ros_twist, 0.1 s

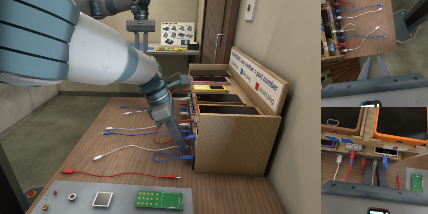R 682 -242 35, 41 -10 -91, -26 -97 0, 15. L 605 228 209, -5 -20 -98, -96 26 0, 24. Camera 524 -717 416, 16 88 -45, 98 -18 0

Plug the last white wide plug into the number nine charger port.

right_twist: {linear: {x: 0.002, y: -0.010, z: 0.000}, angular: {x: 0.00, y: 0.00, z: 0.00}}
right_gripper: {position: 0.000}
left_twist: {linear: {x: -0.004, y: -0.001, z: 0.002}, angular: {x: 0.00, y: 0.00, z: 0.00}}
left_gripper: {position: 0.024}
